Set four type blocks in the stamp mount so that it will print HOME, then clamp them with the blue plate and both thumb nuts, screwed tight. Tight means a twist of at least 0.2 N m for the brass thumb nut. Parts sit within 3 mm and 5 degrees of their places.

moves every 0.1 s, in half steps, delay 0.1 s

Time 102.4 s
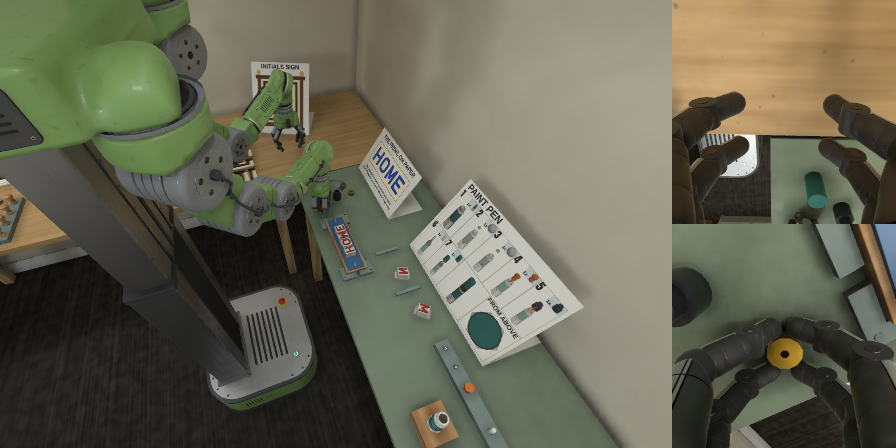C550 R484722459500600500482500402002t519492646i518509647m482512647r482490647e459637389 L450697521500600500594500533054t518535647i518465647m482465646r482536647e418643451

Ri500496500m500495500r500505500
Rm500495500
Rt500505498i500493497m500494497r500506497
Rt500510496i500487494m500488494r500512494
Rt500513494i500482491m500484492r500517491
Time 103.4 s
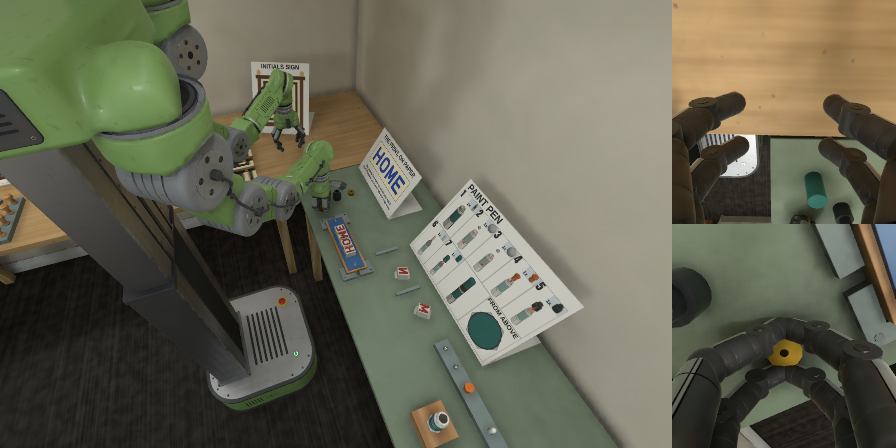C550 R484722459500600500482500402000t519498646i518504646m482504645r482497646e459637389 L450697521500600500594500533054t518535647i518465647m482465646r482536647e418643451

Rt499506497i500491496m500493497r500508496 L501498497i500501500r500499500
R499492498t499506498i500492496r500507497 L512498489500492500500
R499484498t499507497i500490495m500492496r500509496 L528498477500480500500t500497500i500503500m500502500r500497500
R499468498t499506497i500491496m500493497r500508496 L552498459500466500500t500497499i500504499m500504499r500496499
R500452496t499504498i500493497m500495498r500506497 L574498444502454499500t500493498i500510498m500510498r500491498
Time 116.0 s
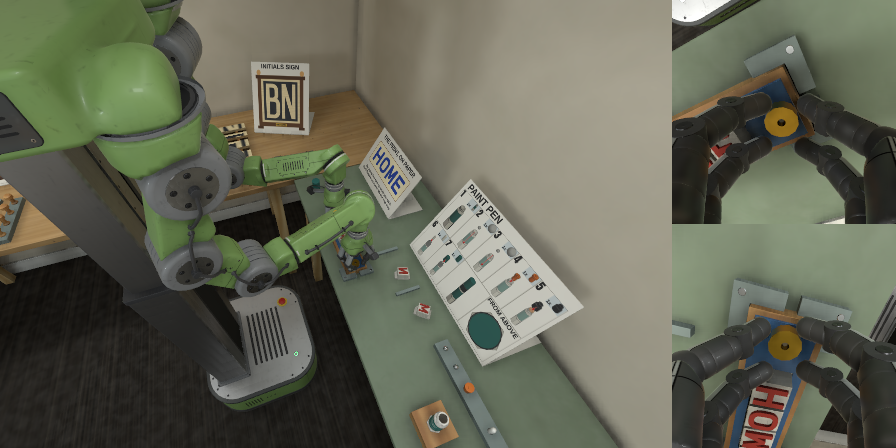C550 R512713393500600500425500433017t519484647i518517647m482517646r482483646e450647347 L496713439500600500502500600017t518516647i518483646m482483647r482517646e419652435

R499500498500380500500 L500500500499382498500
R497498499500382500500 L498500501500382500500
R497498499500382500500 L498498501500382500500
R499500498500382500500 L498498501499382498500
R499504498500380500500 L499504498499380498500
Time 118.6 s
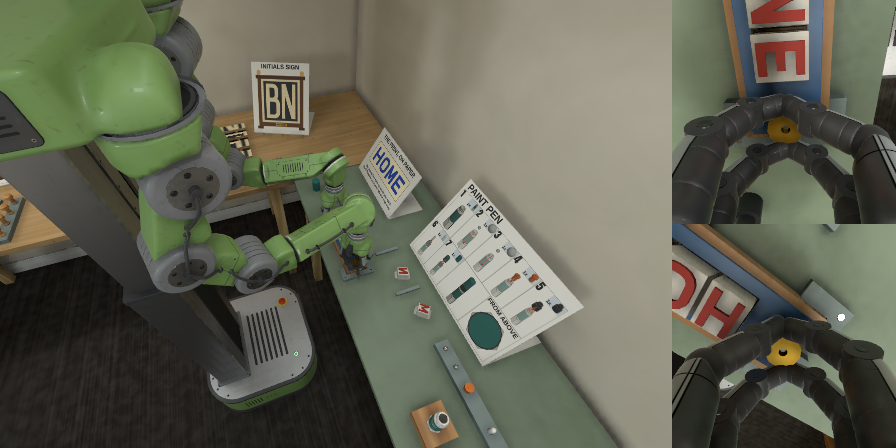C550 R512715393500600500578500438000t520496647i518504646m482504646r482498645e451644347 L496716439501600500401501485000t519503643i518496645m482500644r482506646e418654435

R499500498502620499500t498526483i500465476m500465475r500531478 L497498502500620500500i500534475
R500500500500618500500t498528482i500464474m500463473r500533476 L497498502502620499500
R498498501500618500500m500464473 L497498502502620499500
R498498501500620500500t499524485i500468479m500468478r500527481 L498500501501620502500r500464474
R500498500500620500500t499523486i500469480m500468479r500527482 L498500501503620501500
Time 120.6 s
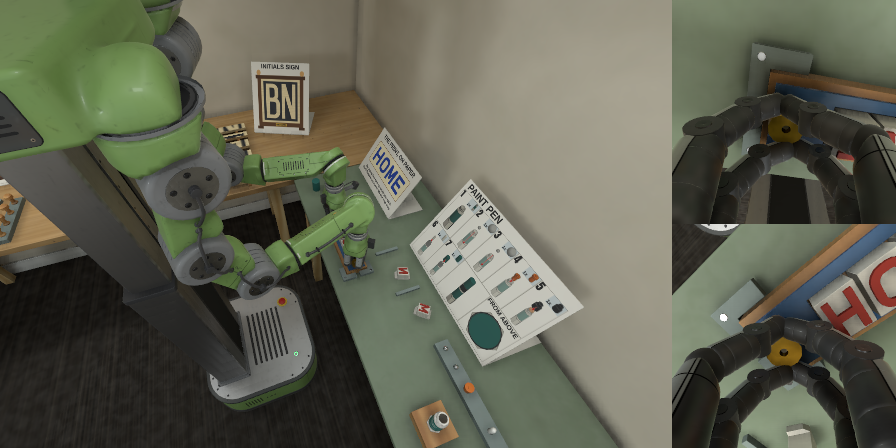C550 R512716393500600500542500591000t520496647i518505646m482508648r482500643e451651347 L496716440501600500537500407000t519503643i518494646m482502643r482510648e419650435

R497498499500618500500t499511493i500483490m500479488r500511494 L499500498500618500500t500493497i500518489m500512493r500478487
R497496499500566500500t499499498i500499498m500495496r500495501 L497496499500566500500t500506502i500499498m500492501r500497496
R499492498500470500500t499489499i500511500m500509499r500483503 L497492499500472500500t499513504i500490501m500482504r500506499
R499488498500404500500t499489500i500512501m500509499 L497488499500404500500i500490500
R497488499500384500500m500511501r500486503 L497488499500384500500t499510502m500486503r500508501
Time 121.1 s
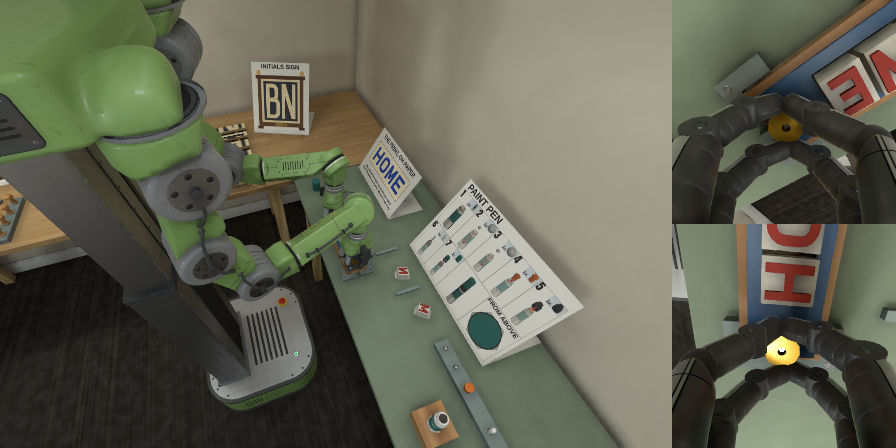C550 R512715393500600500586500551000t519492646i518507645m482506645r482496644e450652347 L496715440501600500477500403000t519508645i518492646m482496644r482509645e418649435

R497492499500382500500r500494501 L499490498500382500500t500504501m500494501
R498496501500382500500 L500496500498382501500t500501500m500498500
R500498500500382500500 L500498500499382498500
R499500498500380500500e501488502 L497500499500380500500
R499500498499380498500 L499498498500382500500e503506501
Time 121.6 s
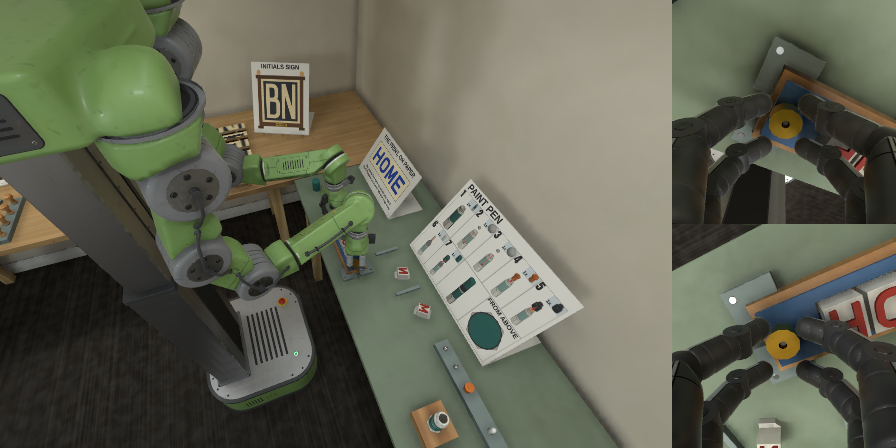C550 R512713393500600500494500600017t519483646i518517647m482517646r482483647e450651347 L496713440501600500577499436018t518517647i518483646m482483647r482517646e418651435

R498498501499382498500e501492502 L500498500500382500500
R497500499498382501500 L497500499498380501500
R498498501500382500500 L500498500499380498500
R497500499500382500500 L498500501500382500500
R497498499499380498500 L497500499500382500500
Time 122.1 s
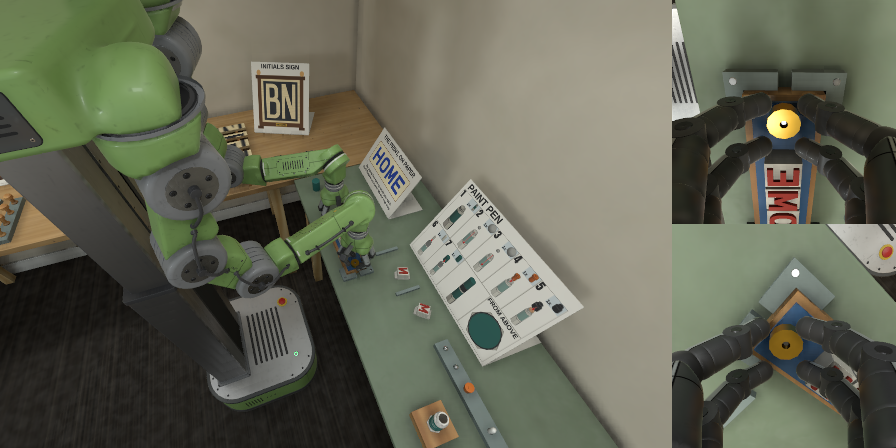C550 R512713393500600500408500538018t519483646i518517647m482517646r482483647e450648347 L496713440501600500591499542018t518517647i518483646m482483647r482517646e418651435

R499498498499380498500 L499500498500380500500
R499498498500382500500 L499498498498382501500
R497500499500382500500 L500498500497382499500
R498500501500382500500 L497500499500382500500
R500498500500380500500 L497498499500380500500
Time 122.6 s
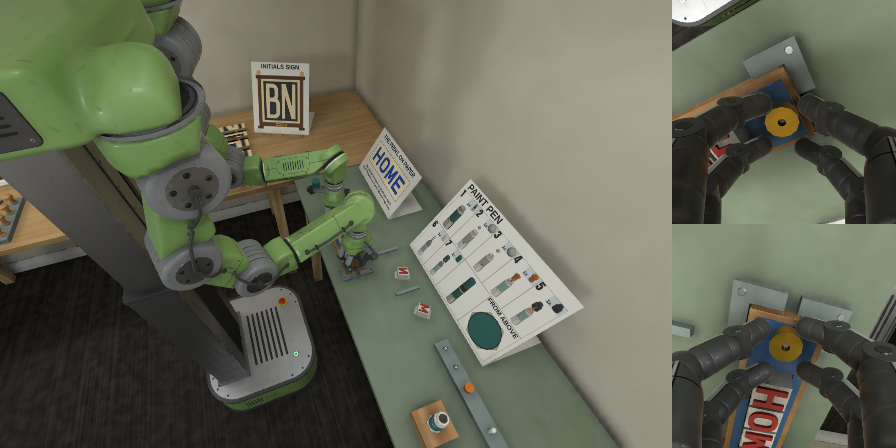C550 R512713393500600500426500433018t519483646i518517647m482517646r482483647e450647347 L496713440501600500503500600018t518517647i518483646m482484647r482517646e419652435

R499498498500380500500 L499498498500380500500
R497500499500382500500 L500498500499382498500
R497500499500382500500 L498500501497382499500
R499500498500382500500e500486500 L498502501498382501500e500504500
R500506500500382500500 L499506498500382500500
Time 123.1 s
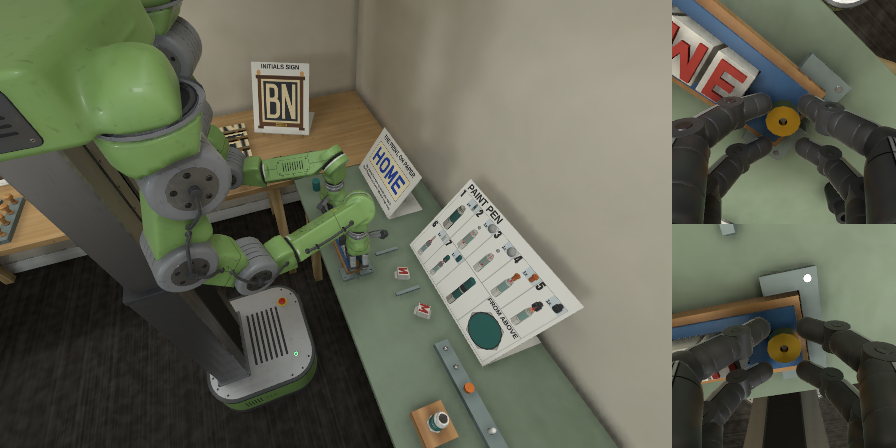C550 R512713393500600500528500404018t519483646i518517647m482517646r482483647e451645347 L496713440501600500411501546018t518517647i518483646m482484647r482517646e418653435

R500510500500382500500t500505500i500495500m500496500r500505500 L499508498500380500500t500494500i500504501m500505500r500496501
R497508499502382499500 L497510499500380500500
R497504499502408499500t500505500i500495500m500496500r500505500 L498506501499408498500t500494500i500505500m500505500r500495500
R497502499500454500500t500505500i500495500m500495500r500505500 L497502499499456498500t500499500i500506500m500506500r500494500
Rt500505500i500495500m500495500r500505500 Li500506500m500506500r500494500
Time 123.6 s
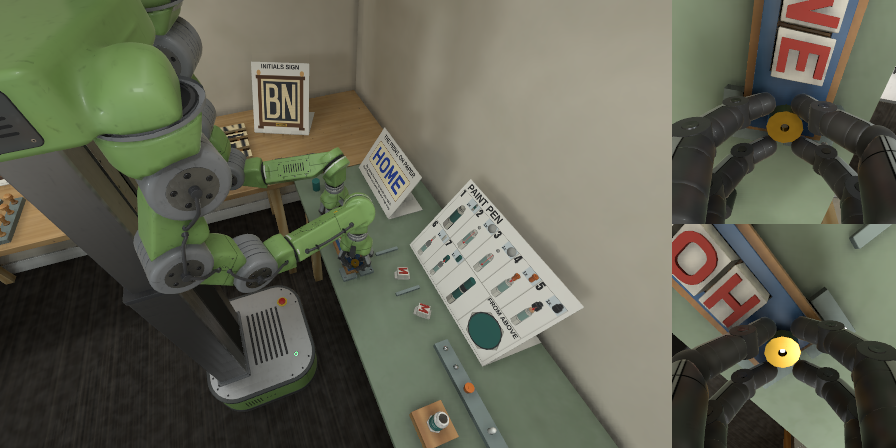C550 R512716393500600500597500475009t519488646i518512647m482514646r482487647e451642347 L496716440500600500416500446009t518512647i518487647m482488647r482513647e419654435

Rt500505500i500495500m500495500r500505500 Li500506500m500506500r500494500
Rt500505500i500495500m500495500r500506500 Li500506500m500505500r500494500
R500500500499528498500i500496500m500495500 L500498500500526500500t500491496i500512494m500511494r500488494
R500498500499574498500t500504498i500494497m500495498r500506497 L498498501500574500500t500484493i500519489m500519489r500481489
R500498500502606499500t500512493i500482490m500483491r500518490 L498500501502608499500t500484493i500520488m500521488r500479488
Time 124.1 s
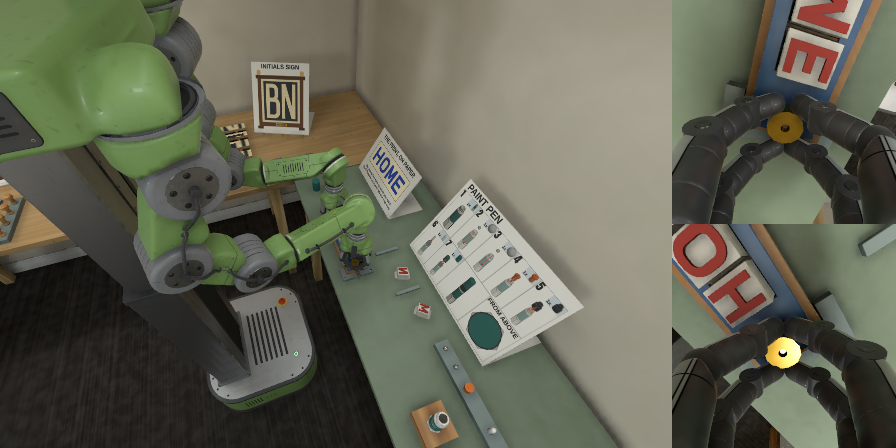C550 R512716393500600500596500473000t519493647i518507647m482508647r482493647e451642348 L496716439501600500414501449001t518511647i518494647m482494647r482507647e419654435

R499500498502616499500t499521487i500471480m500471481r500529480 L498498501502618499500t500485493i500522487m500523487r500476486
R499498498500620500500t499526483i500464474m500465474r500536474 L497498499502618499500t500483491i500526484m500526484r500473483
R498498501500620500500i500465475m500466475 L498498501500618500500t500481489i500529481m500529481r500470480
R498496501500620500500m500466476 L498498501501620502500t500479487i500532478m500532478r500467477
R498496501500618500500t500525484r500534476 L498498501503620501500t500477486i500535475m500535475r500464474
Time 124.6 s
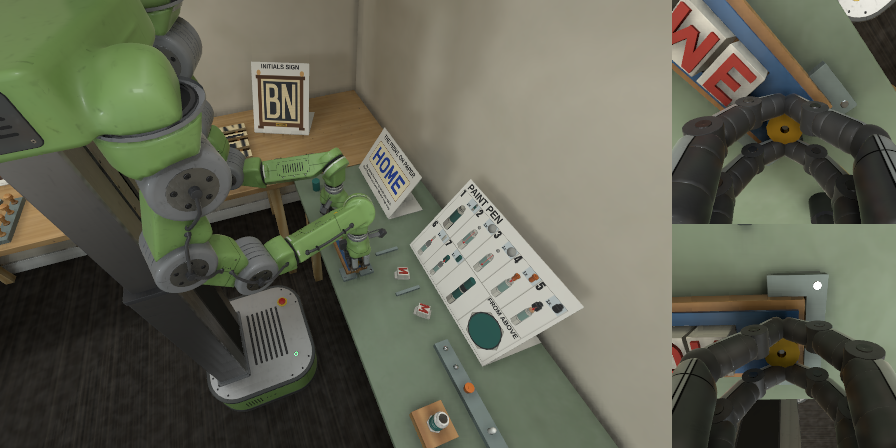C550 R512716393500600500523500403000t519495646i518504645m482505645r482496645e451645347 L496716439501600499414501550000t519505645i518495646m482496645r482506646e418653435

R498498501502618499500 L498498501502618499500
R498498501500620500500 L497498502500618500500
R500498500500620500500 L497498502500618500500
R500498500500618500500 L498498501502620499500m500532477
R500496500500618500500 L498498501502620499500
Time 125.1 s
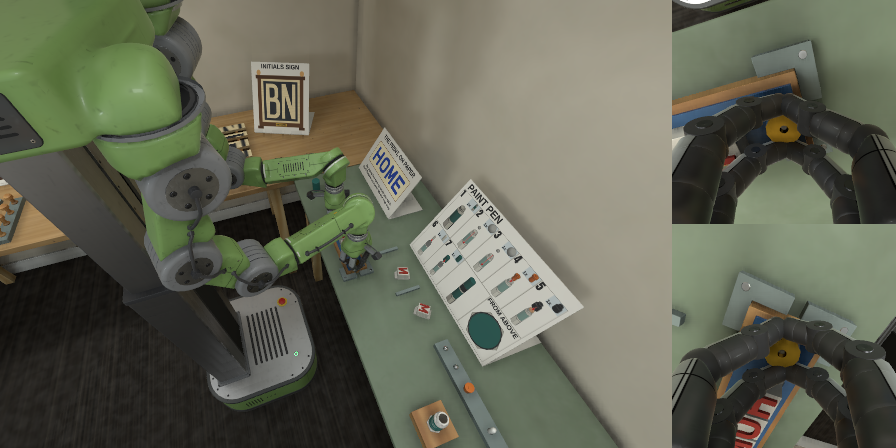C550 R512716393500600500422500437000t519495645i518505645m482506645r482496645e450647347 L496716439500600499507501600000t519503644i518495646m482499644r482505646e419652435

R500496500500620500500 L498498501502620499500
R502498499500620500500 L497498502502618499500i500536474e500502500
R501498497500618500500 L498498501502618499500
R501498497500618500500 L498498501500618500500
R499498498500620500500 L497498502500620500500
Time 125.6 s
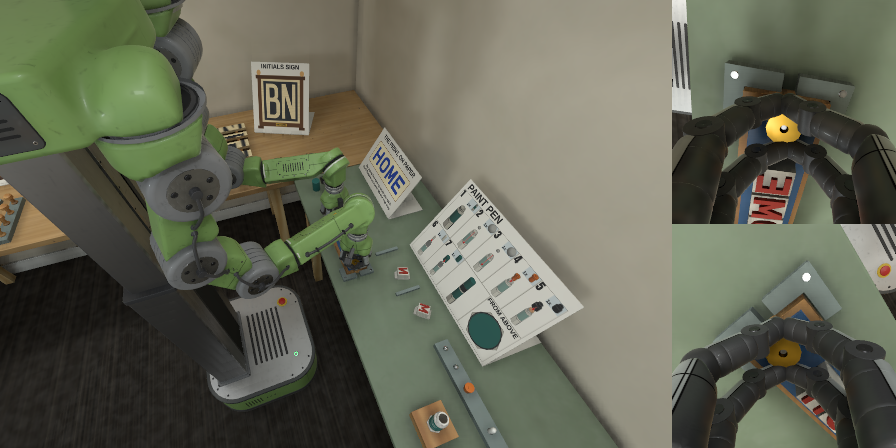C550 R512716394500600500409500542000t519495645i518505645m482506645r482496645e450649347 L496716439501600500593499537000t519503644i518494646m482499644r482505646e418652435

R499498498500620500500 L497498502502620499500r500463473
R499496498500620500500 L498498501502620499500
R498496497500618500500 L498500501502618499500
R498498497500618500500 L498500501502618499500
R499498498500618500500 L497500499500618500500
